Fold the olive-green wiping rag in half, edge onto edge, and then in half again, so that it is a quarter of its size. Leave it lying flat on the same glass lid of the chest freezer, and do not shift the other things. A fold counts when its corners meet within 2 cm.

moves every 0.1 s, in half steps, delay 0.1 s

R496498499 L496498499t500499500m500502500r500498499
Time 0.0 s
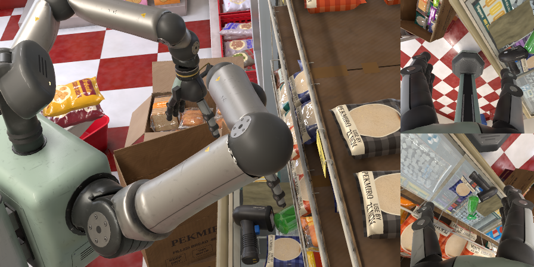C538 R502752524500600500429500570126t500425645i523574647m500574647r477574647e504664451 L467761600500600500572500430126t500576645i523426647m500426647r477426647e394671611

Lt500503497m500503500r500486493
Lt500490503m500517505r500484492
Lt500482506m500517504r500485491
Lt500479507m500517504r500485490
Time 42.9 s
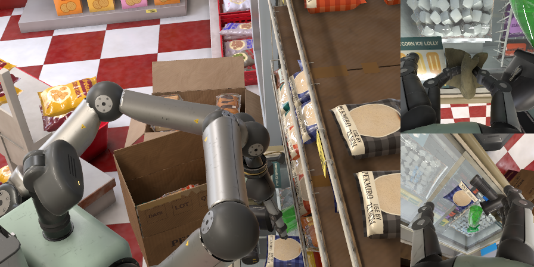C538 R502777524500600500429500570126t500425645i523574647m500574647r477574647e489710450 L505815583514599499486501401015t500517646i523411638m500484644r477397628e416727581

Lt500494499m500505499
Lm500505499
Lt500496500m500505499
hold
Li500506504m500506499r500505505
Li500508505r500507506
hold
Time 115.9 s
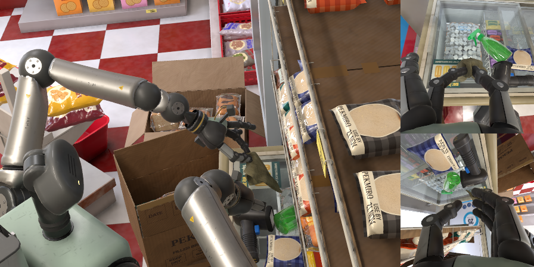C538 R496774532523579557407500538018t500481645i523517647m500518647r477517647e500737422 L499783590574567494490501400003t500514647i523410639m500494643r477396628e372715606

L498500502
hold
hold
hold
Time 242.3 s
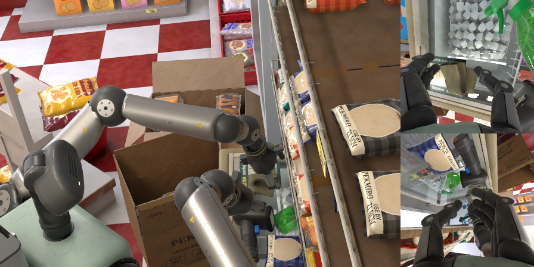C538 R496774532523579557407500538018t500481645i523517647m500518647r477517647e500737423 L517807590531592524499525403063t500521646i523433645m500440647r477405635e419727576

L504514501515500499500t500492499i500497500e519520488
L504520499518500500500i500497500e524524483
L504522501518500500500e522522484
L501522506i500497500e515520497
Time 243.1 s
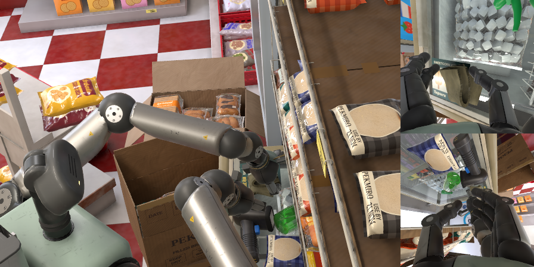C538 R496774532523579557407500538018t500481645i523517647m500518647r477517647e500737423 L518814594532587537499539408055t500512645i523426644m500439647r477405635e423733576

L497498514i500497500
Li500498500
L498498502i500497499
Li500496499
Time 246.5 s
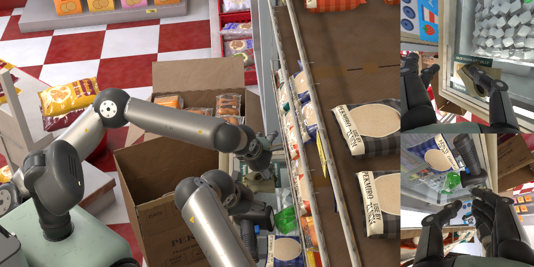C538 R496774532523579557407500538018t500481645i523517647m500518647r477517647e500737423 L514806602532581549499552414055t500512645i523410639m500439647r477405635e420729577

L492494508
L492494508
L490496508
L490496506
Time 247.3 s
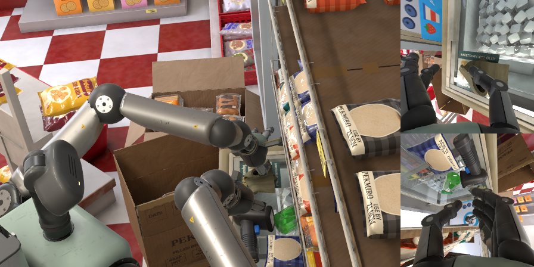C538 R496774532523579557407500538018t500481645i523517647m500518647r477517647e500737422 L512805605532581549499552414055t500512645i523410639m500439647r477405635e418728580

hold
hold
hold
L495500503491490496500
L493502505483482492500
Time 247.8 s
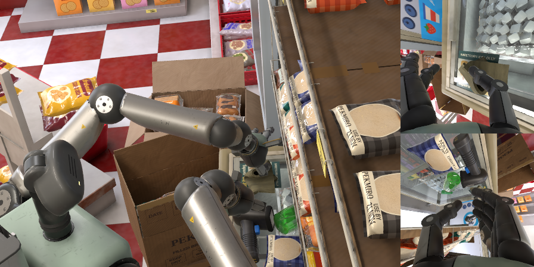C538 R496774532523579557407500538018t500481645i523517647m500518647r477517647e500737422 L512805605532582548500551414055t500512645i523410639m500439647r477405635e418728580

L492504507482480490500
L492504507482480490500
L492504507482480488500
L490502506482482488500
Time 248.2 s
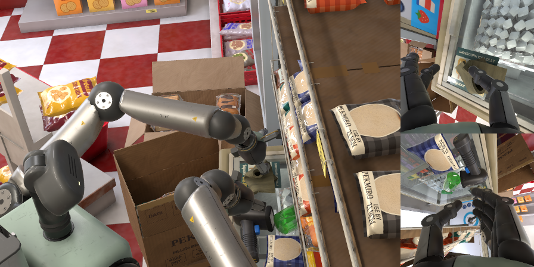C538 R496774532523579557407500538018t500481645i523517647m500518647r477517647e500737423 L511806606531586541517538409055t500512645i523410639m500439647r477405635e416729585

L490502506485482486500
L490502506485480484500
L490502506485480484500
L490502506485480484500
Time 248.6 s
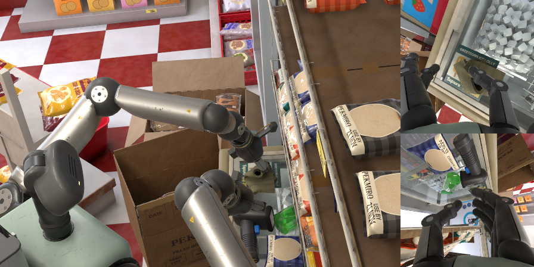C538 R496774532523579557407500538018t500481645i523517647m500518647r477517647e500737422 L510807607535587536534524409055t500512645i523410639m500439647r477405635e413730592

L488502508485480484500
L489502506487480487500
L491500504492488492500
hold
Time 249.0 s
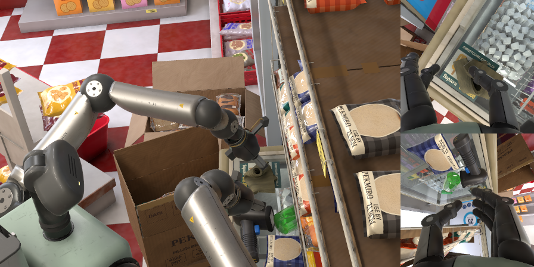C538 R496774532523579557407500538018t500481645i523517647m500518647r477517647e500737422 L508808609539586533548511413055t500512645i523410639m500439647r477405635e409732598

L498498500
hold
Rt500493500
Rt500489502
hold
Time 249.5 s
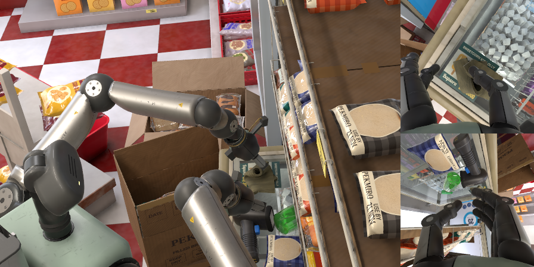C538 R496774532523579557407500538019t500480645i523517647m500518647r477517647e500737422 L508808609539586532549510413055t500512645i523410639m500439647r477405635e408732599

Rt500490502
Rt500490501
Rt500490501
Rt500490501
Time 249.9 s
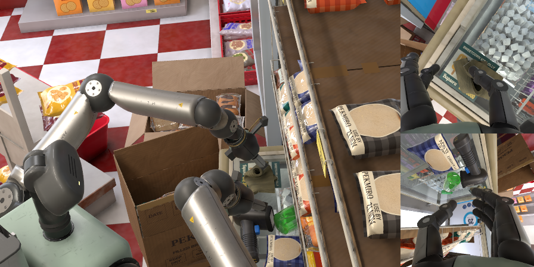C538 R496774532523579557407500538031t500469647i523517647m500518647r477517647e500737422 L508808609539586532549510413055t500512645i523410639m500439647r477405635e408732599

Rt500490500
Rt500490500
Rt500490500
Rt500490499
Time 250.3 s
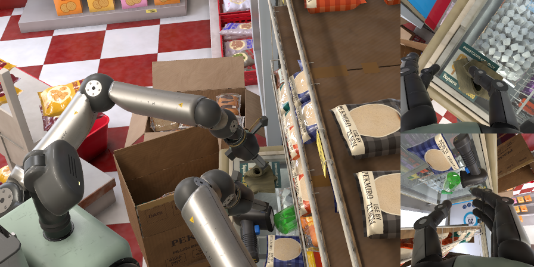C538 R496774532523579557407500538041t500458647i523517647m500518647r477517647e500737422 L508808609539586532549510413055t500512645i523410639m500439647r477405635e408732599

Rt500490499
Rt500490499
R495500503t500490499
R490502518502500502500t500492499 L500498498494500507500
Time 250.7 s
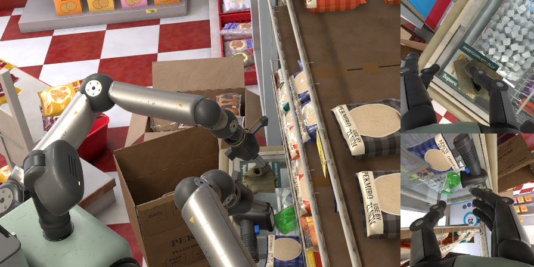C538 R496774532523579557407500538052t500448647i523517647m500518647r477517647e500737422 L508808609539586532549510413055t500512645i523410639m500439647r477405635e408732599

R480508536505500503500t500493499 L505496495490500516500
R473512556509498506500t500494499 L507494495487502520500
R467514565511498506500 L506494493487502520500
R465514568513498507500t500496500 L505494495488502518500
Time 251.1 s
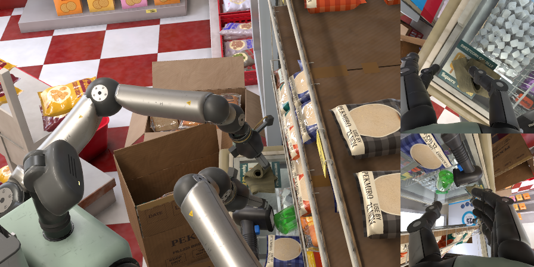C538 R493776539521577560407496537060t500440646i523517647m500518647r477517647e501733427 L509807608531591526547509412055t500512645i523410639m500439647r477405635e413734594

R462516570514498509500t500497500e516484551 L505494495488502518500
R466516570514498509500t500497500e519486555 L503496497487500520500
R470516571512496509500t500497500e516486557 L503496495488500518500
R478520571513498507500t500497500e516490559 L503494495
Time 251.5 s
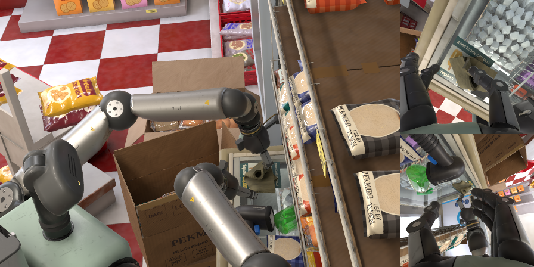C538 R486780555516573567407488536064t500436646i523517647m500518647r477517647e503728438 L510807607517597517545507411055t500512645i523410639m500439647r477405635e423738583

R488526571511498506500t500496500 L500494498499500504500
R501530572511498506500t500496500
R511534570509498504500t500496499
R516536569509500504500t500496499
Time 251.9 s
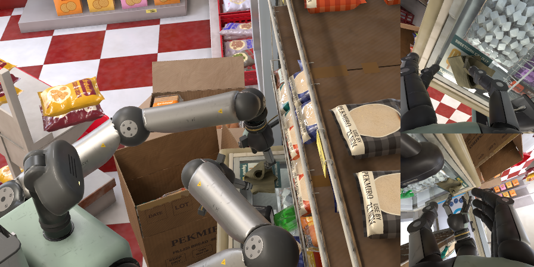C538 R483786571511569572408480533068t500431645i523517647m500518647r477517647e506726451 L511806606512598514544507411055t500512645i523410639m500439647r477405635e429743575

R516536569509500504500 L494500499
R514536565509498504500
R514538558507498504500e523532552
R512538548e520530547 L496498499
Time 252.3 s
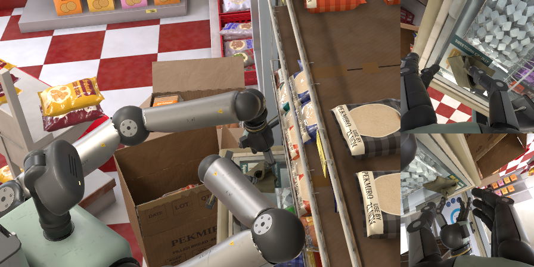C538 R487795586508565576408475531071t500428645i523517647m500518647r477517647e510729464 L511806606512598514545507411055t500512645i523410639m500439647r477405635e429742575

R506536536
R503528525
R501520515
R500510508
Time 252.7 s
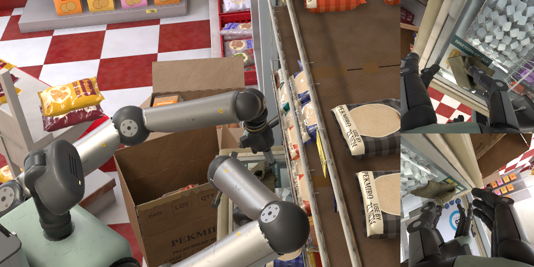C538 R489803594507564577408474530072t500428645i523517647m500518647r477517647e513733473 L511806606512598514545507411055t500512645i523410639m500439647r477405635e429742575

R500502502
hold
hold
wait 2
L494500499
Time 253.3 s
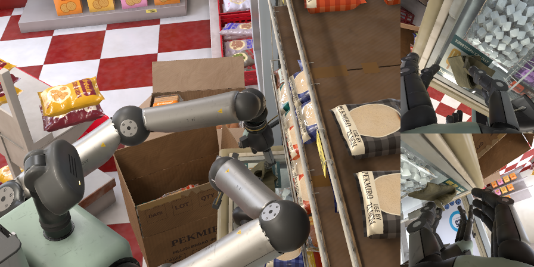C538 R489804595507563577408474530072t500428645i523517647m500518647r477517647e513734474 L511806606512598514545507411055t500512645i523410639m500439647r477405635e429742575

hold
hold
hold
R495504503
R494510509
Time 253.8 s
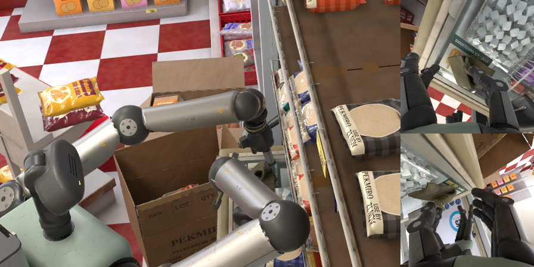C538 R489804595507563577408474530072t500428645i523517647m500518647r477517647e513734474 L511806606512598514545507411055t500512645i523410639m500439647r477405635e428742575

R493510513
R493506513
R491502514
R491498514
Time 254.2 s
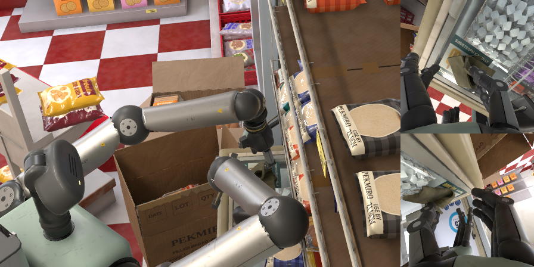C538 R488806598507563577408474530072t500428645i523517647m500518647r477517647e513735477 L511806606512598514545507411055t500512645i523410639m500439647r477405635e428742575

R489494514
R489490512
R487488512e499502514
R490490510e501506515
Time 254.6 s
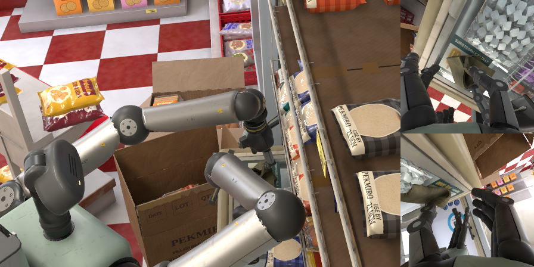C538 R487805601507563577408474530072t500428645i523517647m500518647r477517647e512733481 L511806606512598514545507411055t500512645i523410639m500439647r477405635e428742575

R492494507
hold
hold
hold
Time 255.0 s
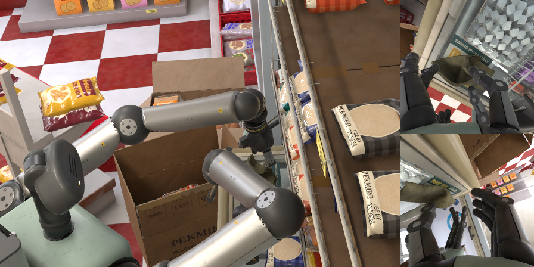C538 R485804602507563577408474530072t500428645i523517647m500518647r477517647e511734482 L511806606512598514545507411055t500512645i523410639m500439647r477405635e428742575

R498498500
hold
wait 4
Lt500505499i500493495m500507501r500493495
Lt500507500m500508501
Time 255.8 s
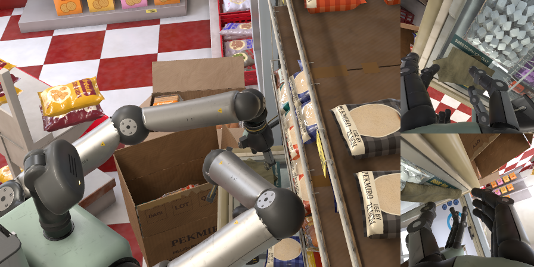C538 R485804602507563577408474530072t500428645i523517647m500518647r477517647e512734482 L511806606512598514545507411055t500512645i523410639m500439647r477405635e428742575

Lt500508501i500493495m500508501r500494495
Lt500509502i500493495m500508501
Lt500509501i500493494m500508500r500497497
Lt500509501i500494495m500508501r500497498
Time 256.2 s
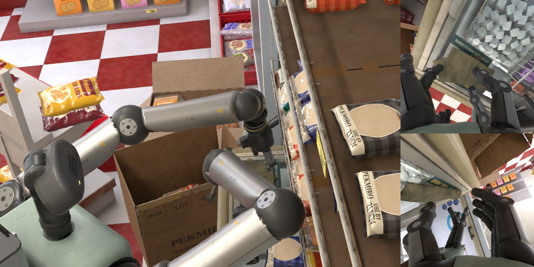C538 R485804602507563577408474530072t500428645i523517647m500518647r477517647e512734482 L511806606512598514545507411053t500519646i523402633m500448648r477400632e428742575

Lt500508500m500508500
Lt500508500m500508500
Lt500508500m500508500r500498498
Lt500509499i500497497m500506500
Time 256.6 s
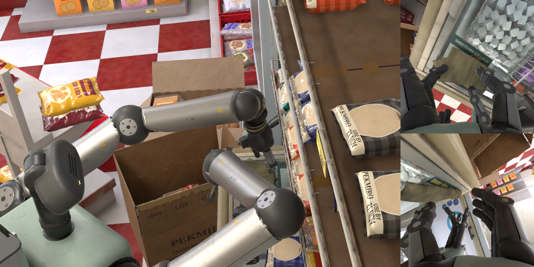C538 R485804602507563577408474530072t500428645i523517647m500518647r477517647e512734482 L511806606512598514545507411053t500528646i523398630m500457648r477398630e428742575

Lt500509500m500506501
Lt500509499m500506500
R498496498 Lt500509499m500506500
R499484485 Lt500509499m500506500
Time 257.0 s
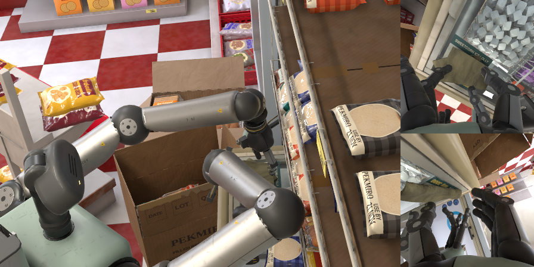C538 R485804602507563577408474530072t500428645i523517647m500518647r477517647e512734482 L511806606512598514545507411055t500537646i523397629m500464648r477397629e428742575

R499470467 Lm500505500
R497456448 Lm500505500
R496450434 Lm500505500
R492452426497500497500 Lm500505500
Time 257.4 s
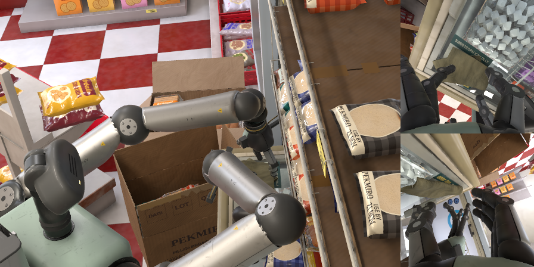C538 R486800597507563577408474530072t500428645i523517647m500518647r477517647e511731474 L511807606512598514545507411057t500544645i523397629m500470648r477397629e428742575

R487456421491502494500e486482435 L494500501m500505500
R485460421489502494500 L490500508501492496500m500505500e488490516
R485462421491502494500 L489500514501484494500m500505500e483482523
R485462419491502494500 L489500514501478494500m500506500
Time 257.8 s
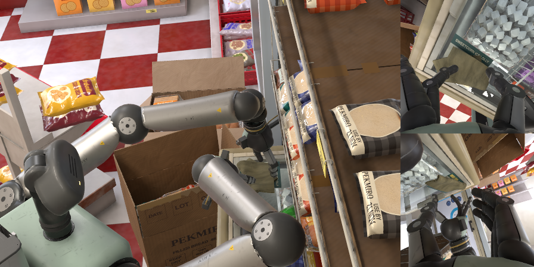C538 R484789578510566574408478532072t500428645i523517647m500518647r477517647e509728458 L511807607513598515547507412052t500545645i523397629m500476648r477397629e427741577

R491464418489500494500 L489502514501478494500m500506500
R505468419487502493500 L488504516501478494500m500506499
R518472420485502493500 L488502518502478492500m500506499
R526476420486502491500 L488502516502476492500m500506499
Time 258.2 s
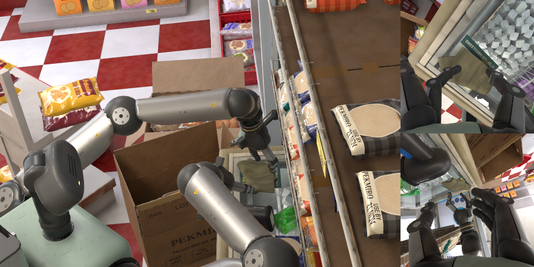C538 R484782560514570570407484534072t500428645i523517647m500518647r477517647e504727442 L509807610514597518561506421046t500546645i523397629m500482648r477397629e424739582

R530478421486502491500e492528445 L488502516501476494500m500505499
R532478421486502491500e492530453 L488504516501478496500
R531480425486502491500e491526457 L488506518501478496500
R524482438487502493500e492518472 L486508517501476496500
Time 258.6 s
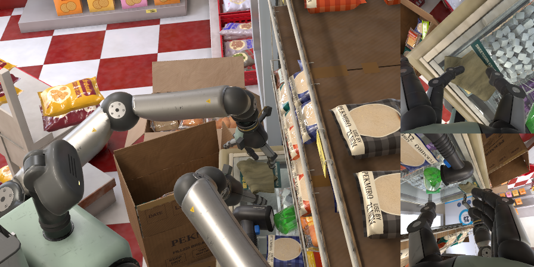C538 R490777543519575563407494536072t500428645i523517647m500518647r477517647e502734429 L507808614515596521574503433040t500546645i523397629m500488647r477397629e422739586

R517486452489502494500 L486508517502476498500
R509492475 L488508518502478498500e503502495
R502496492 L488508516502478498500e501500496
L486508515500478498500
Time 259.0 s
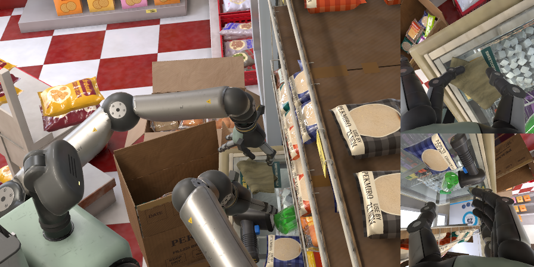C538 R495774532523578558407500537072t500428645i523517647m500518647r477517647e501737423 L505810618513596525585503447039t500546645i523397629m500488647r477397629e422739587

L489508512500482498500
L492502508500490498500
R498498500
hold
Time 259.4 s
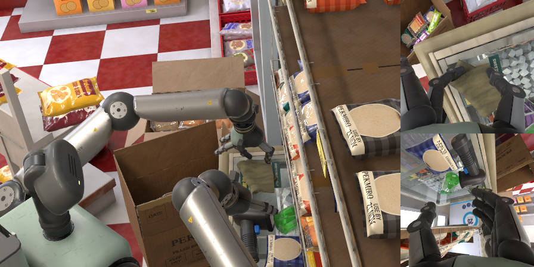C538 R495774532523579557407500537072t500428645i523517647m500518647r477517647e501737423 L503812621511596527591502458039t500546645i523397629m500488647r477397629e422740588

hold
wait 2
L498498500
hold
hold
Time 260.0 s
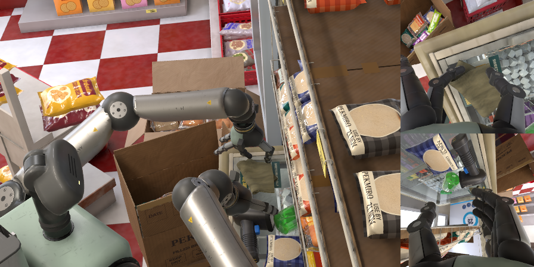C538 R495774532523579557407500537072t500428645i523517647m500518647r477517647e501737423 L503812621511596527591501458039t500546645i523397629m500488647r477397629e422740588

hold
L498506502
L499512504
L499514504
L498512502
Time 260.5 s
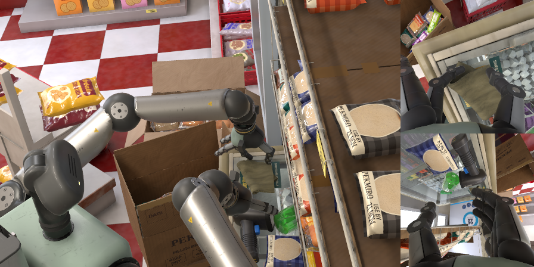C538 R495774532523579557407500537072t500428645i523517647m500518647r477517647e501737423 L504814621511596527591501458039t500546645i523397629m500488647r477397629e422741588

L496510501
L496506499
hold
hold
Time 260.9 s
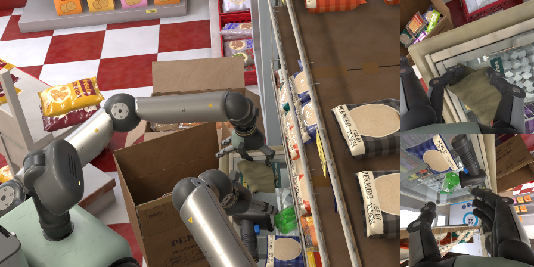C538 R495774532523579557407500537072t500428645i523517647m500518647r477517647e501737423 L504815621511596527591501458039t500546645i523397629m500489647r477397629e422742589

hold
hold
L496502501
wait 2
L498502500t500490500i500497497
Lt500488500
hold
Lt500489500
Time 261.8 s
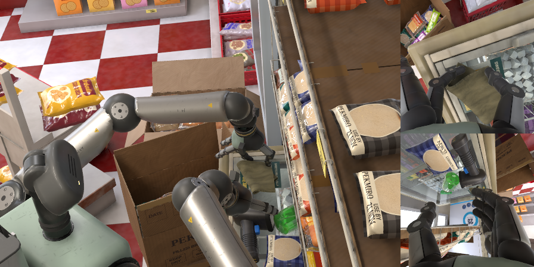C538 R495774532523579557407500537072t500428645i523517647m500518647r477517647e501737423 L504816621511596527591501458035t500541645i523396627m500489646r477397629e422742589

Lt500490500
Lt500491500
hold
hold
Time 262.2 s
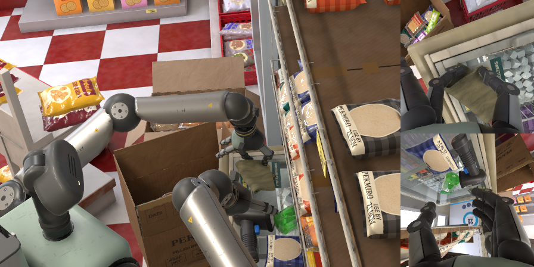C538 R495774532523579557407500537072t500428645i523517647m500518647r477517647e501737423 L504815621511596527591501458024t500531645i523395627m500489646r477397629e422742589

Lt500497500
hold
hold
Lt500511500
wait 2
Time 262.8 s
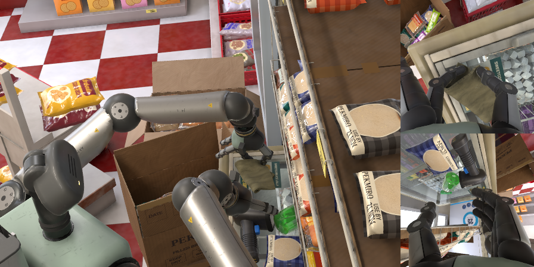C538 R495774532523579557407500537072t500428645i523517647m500518647r477517647e501737423 L504815621511596527591501458021t500527645i523395627m500489646r477397629e422742589

Lt500511500
Lt500510500
Lt500508500
hold
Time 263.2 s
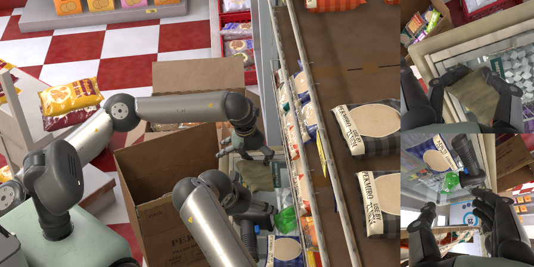C538 R495774532523579557407500537072t500428645i523517647m500518647r477517647e501737423 L504816622511596527591501458032t500539645i523395627m500489646r477397629e422742589

hold
hold
L496492499
L496482499
L496472501
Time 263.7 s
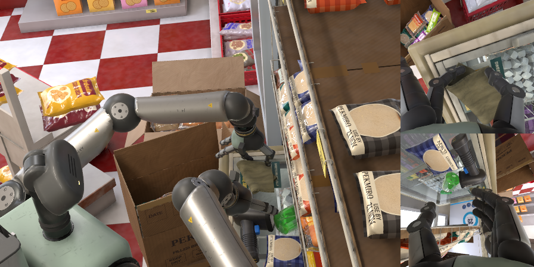C538 R495774532523579557407500537072t500428645i523517647m500518647r477517647e501737423 L504815621511596527591501458037t500544645i523395627m500489646r477397629e422742589

L496470499
L496480499
hold
L498498502
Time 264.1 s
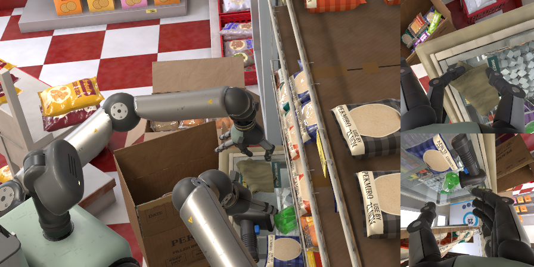C538 R495774532523579557407500537072t500428645i523517647m500518647r477517647e501737423 L504810621511596527591501458037t500544645i523395627m500489647r477397629e422740587

hold
Lt500490500m500497499
hold
Lt500491500m500497499
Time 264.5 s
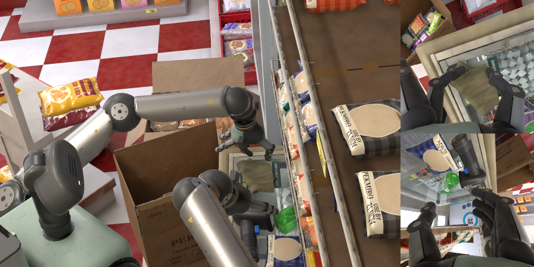C538 R495774532523579557407500537072t500428645i523517647m500518647r477517647e501737423 L504810621511596527591501458037t500543645i523395627m500489646r477397629e423740587

Lm500496500
Lm500495500
Lm500495501
Lm500495501
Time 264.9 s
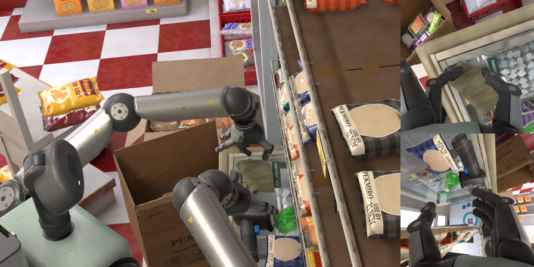C538 R495774532523579557407500537072t500428645i523517647m500518647r477517647e501737423 L504810621511596527591502458033t500535645i523395627m500485646r477397629e423740587

Lm500494501
hold
Lm500495500
Lm500495500
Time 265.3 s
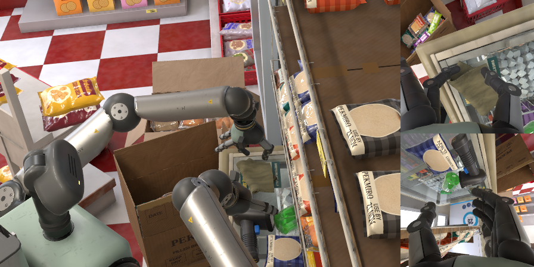C538 R495774532523579557407500537072t500428645i523517647m500518647r477517647e501737423 L504810621511596527591502458039t500535645i523395627m500478647r477397629e423740587

Lm500495500
Lm500495500
L496498499500502500500m500495500
L498498491500514500500m500495500
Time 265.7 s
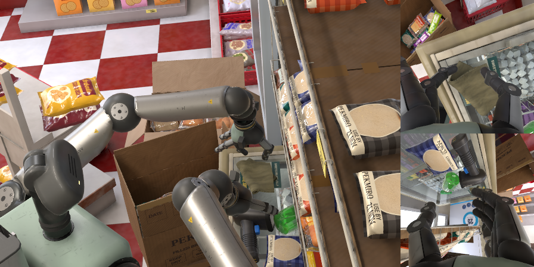C538 R495774532523579557407500537072t500428645i523517647m500518647r477517647e501737423 L504810622511596527591501458044t500535645i523395627m500473647r477397629e423740587

L501496486500528500500m500495500
L502494482500536500500m500497500
L502496482498536500500
L502496482498536500500
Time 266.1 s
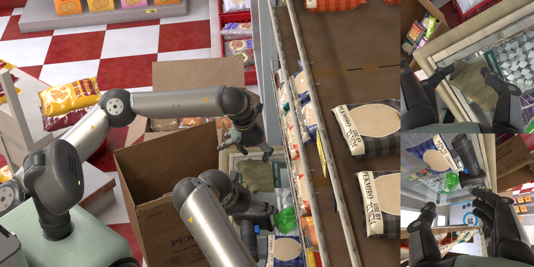C538 R495774532523579557407500537072t500428645i523517647m500518647r477517647e501737423 L505810619515596525582502443049t500535645i523395627m500468647r477397629e420737589

L502496482500536500500
L502496482500536500500
L502496482498536500500
L502496482498536500500
